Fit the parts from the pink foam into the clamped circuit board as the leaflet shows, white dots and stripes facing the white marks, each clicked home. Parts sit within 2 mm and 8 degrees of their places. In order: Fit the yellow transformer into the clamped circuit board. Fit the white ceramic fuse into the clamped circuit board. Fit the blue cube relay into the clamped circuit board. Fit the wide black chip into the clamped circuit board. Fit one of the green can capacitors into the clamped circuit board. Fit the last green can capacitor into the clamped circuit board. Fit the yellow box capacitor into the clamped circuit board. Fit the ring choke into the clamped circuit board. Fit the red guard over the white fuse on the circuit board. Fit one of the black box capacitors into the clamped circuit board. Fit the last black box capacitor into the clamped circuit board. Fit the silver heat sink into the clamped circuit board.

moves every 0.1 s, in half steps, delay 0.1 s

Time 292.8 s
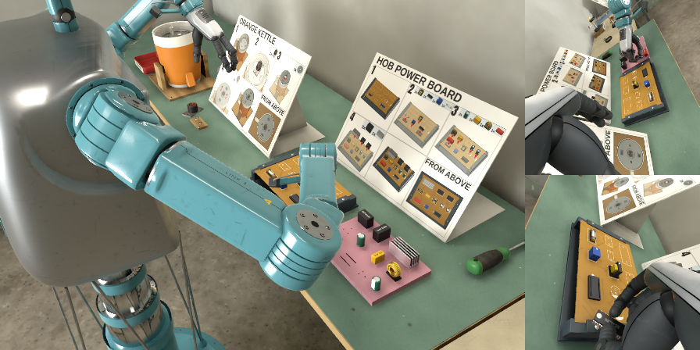C537 R511685466499600499514501599004t518533606i518559608m506544563e501625371 L454636557500600500419500559096t515512623i521394624m504394625e379628570

R480500537500576498500
R482498535502570498500
R484498531502564498500
R486500527500556498500
R487502523498546498500
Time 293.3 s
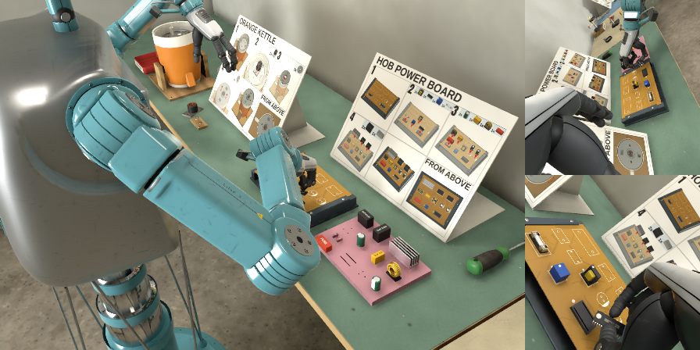C537 R506685475500600501570500571004t518533606i518559608m506544563e494640382 L454636557500600500419500559096t515512623i521394624m504394625e379628570

R489502519498538500500
R491502513498530500500
R495508508500520498500
R496520506500510498500
R498526502500506500500
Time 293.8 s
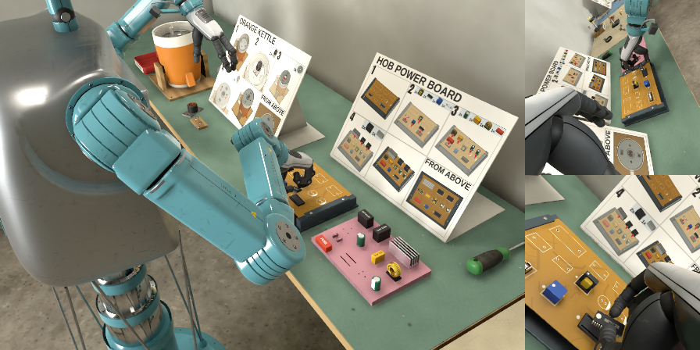C537 R504686479500600500587500549004t518533607i518559608m506544563e489647393 L454636557500600500419500559096t515512623i521394624m504394625e379628570

R498526502e498502502
R498518500e502500500
hold
hold
hold
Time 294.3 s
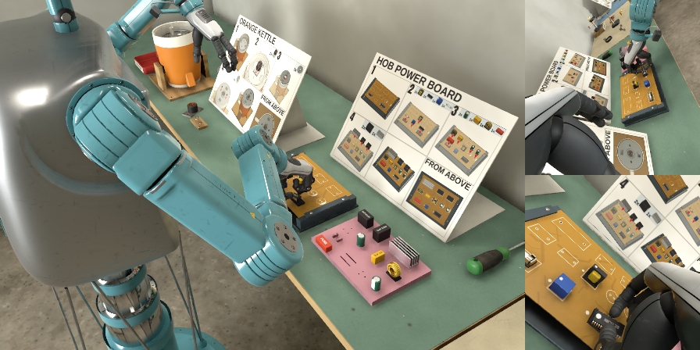C537 R503691479500600500588500548004t518533607i518559608m506544563e488648394 L454636557500600500419500559096t515512623i521394624m504394625e379628570

R502500500508498507500
R504502498519498517500
R506502496525498522500
R506500498527500522500
R504500498525500518500
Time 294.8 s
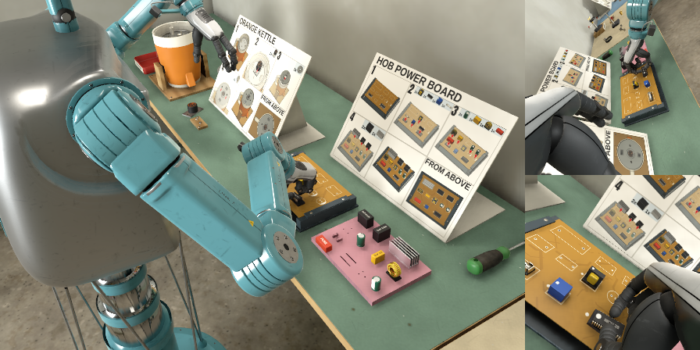C537 R504691479488598514587504549004t518533607i518559608m506544563e488648388 L454636557500600500419500559096t515512623i521394624m504394625e379628570

R504500498521500515500
hold
R500502500504500504500
hold
hold
